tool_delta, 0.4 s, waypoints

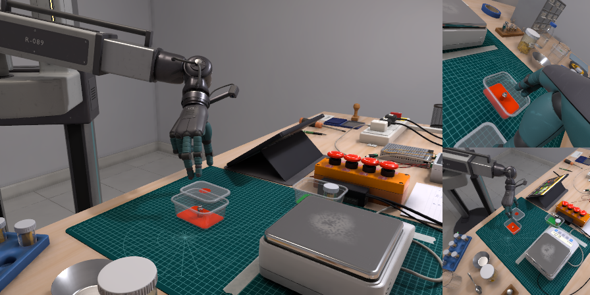R -40 267 714, 15 98 -13, -26 -9 -96, 87, tips 15 -4 122, 23 99 121, 6 99 123, -9 32 78, -19 32 71. Camera 353, 0 30 95, 100 0 0

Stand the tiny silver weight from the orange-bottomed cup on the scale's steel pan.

R503526503504491478488t500507500i500491502m500493500r500500500l500500501
